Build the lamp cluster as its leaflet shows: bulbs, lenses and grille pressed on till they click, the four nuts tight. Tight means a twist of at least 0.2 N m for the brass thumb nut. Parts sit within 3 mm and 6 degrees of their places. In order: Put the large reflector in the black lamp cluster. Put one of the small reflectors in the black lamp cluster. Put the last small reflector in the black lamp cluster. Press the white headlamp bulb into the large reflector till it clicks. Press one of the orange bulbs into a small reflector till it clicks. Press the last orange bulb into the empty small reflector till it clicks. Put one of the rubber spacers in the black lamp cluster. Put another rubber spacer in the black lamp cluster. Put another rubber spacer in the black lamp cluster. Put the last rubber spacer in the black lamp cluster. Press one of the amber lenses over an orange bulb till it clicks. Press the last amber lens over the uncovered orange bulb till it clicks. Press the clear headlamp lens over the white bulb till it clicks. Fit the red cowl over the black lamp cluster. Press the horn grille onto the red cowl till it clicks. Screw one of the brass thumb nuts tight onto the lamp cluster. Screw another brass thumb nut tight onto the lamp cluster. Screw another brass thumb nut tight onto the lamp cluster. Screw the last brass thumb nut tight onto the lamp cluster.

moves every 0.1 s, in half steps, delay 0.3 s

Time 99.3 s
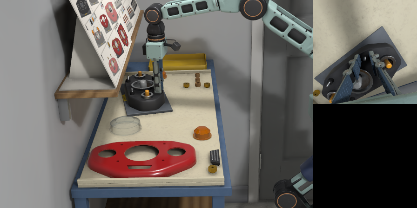C523 R494679707499600500477500403027e578601684

R500476500
R501452504501502502512
R504448518502508506500
R509460537504516511522
R513470557507524519500
R513476569508528523519
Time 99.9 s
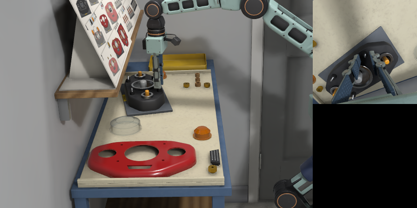C523 R494674707499600501477500403029e579600684

R510488577510530522500
R506500580509530520521
R504506579511530519500
R502508580513530521500
R504508579515530520500
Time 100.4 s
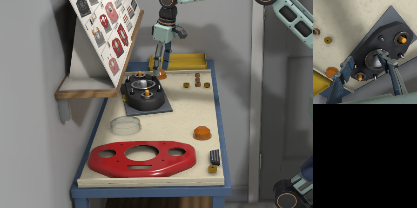C523 R497667725481598510453500412068e590589685

R506506580517530518500
R505506581519530517500
R501508578519528517500
R500510578519528517500
R498514579520530514500
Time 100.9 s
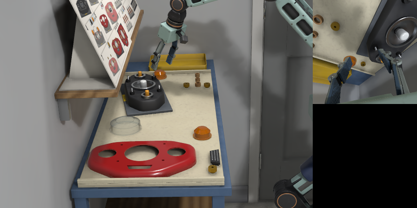C523 R498669747470591529430500429078e594586685

R496522575521530512500
R496528567520526510500
R495536548513516508500
R493540528508508504500
R495528510
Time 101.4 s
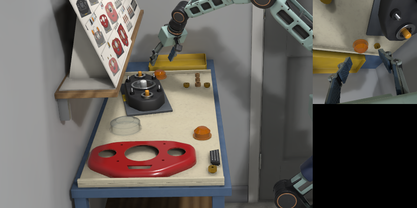C523 R498672766469581550415499448078e588590682

hold
hold
R500500500
R499504503
R498516505
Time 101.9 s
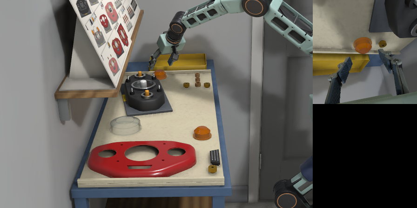C523 R497679773470576558411499455078e581597681

R495530510
R492540513
R492538513
R495532510
R496520508
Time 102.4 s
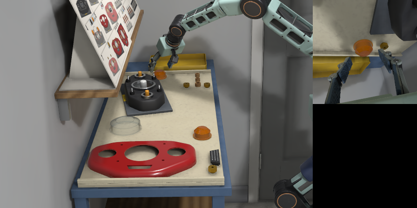C523 R496684775471576558411500455078e580599682

R499510503
hold
hold
R500500500500500500464
hold
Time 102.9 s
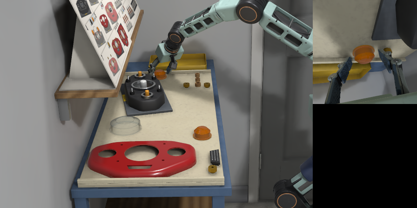C523 R495690777470576558411500455078e577603684

hold
hold
hold
hold
hold
hold
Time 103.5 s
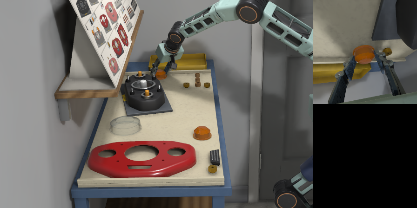C523 R495690777470576558411500455053e577603684

R500496500
R502482495
R505472490
R504478492
hold
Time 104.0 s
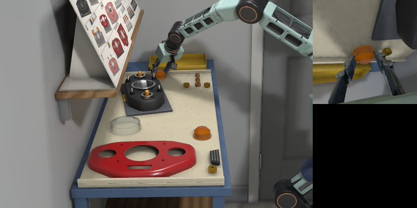C523 R495690777470576558411500455052e577603684

hold
hold
R497480486500492500500
R492460471500484500500
R484448453500476500500
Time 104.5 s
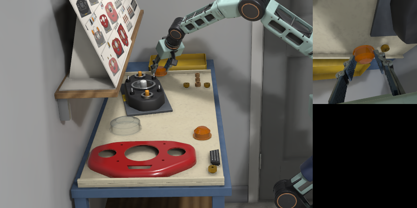C523 R495686775470576558411500455052e579601683

R471452440500470500500
R460452438500468500500
R454454440499468498500
R453460438497468499500
R456468439498470501500
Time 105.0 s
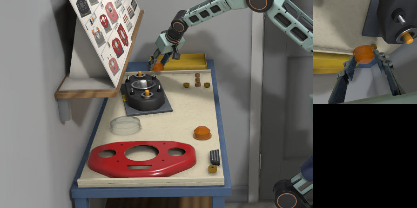C523 R492676766461576552420500440052e586592682

R456490447501472502500
R459512461501476502500
R474532479498486501500
R492536494
R499526498500498500500
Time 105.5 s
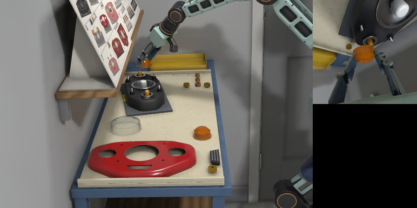C523 R480667750448576539440500420052e590589684

hold
hold
hold
hold
R500510500
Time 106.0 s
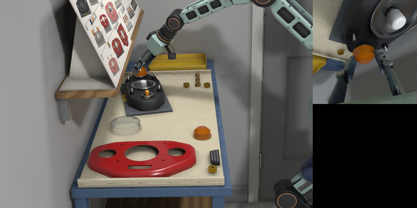C523 R476673747446576536445500416052e588591687

R498518501
R498522501
R500516500
R502512499
R500510500
R500510500
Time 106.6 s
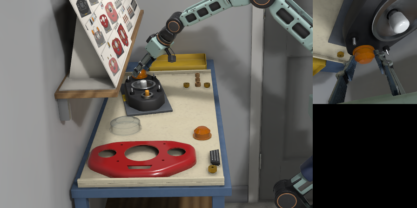C523 R476677747446576536445500416052e587592687

hold
R500502500
R498496501
R498494501
hold
hold
